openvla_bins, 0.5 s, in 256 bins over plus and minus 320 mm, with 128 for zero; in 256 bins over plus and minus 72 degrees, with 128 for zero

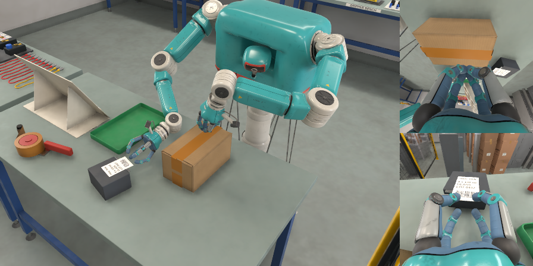R -254 88 1332, -69 60 -40, -39 15 91, 34, tips 0 -24 123, 23 0 123, 0 24 123, -24 0 123. L 19 -19 1193, -24 58 78, 10 81 -57, 1, tips 0 7 124, 7 0 124, 0 -7 124, -7 0 124. Base. Camera 969, 1 -79 -61

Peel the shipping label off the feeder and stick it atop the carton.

120 133 122 128 129 128 69 128 128 128 128 128 128 128 128 128 128 128 128 128 128 128 128 128 128 0 128 128 128 128 128 128 128 128 128 128 128 128 128 128 128
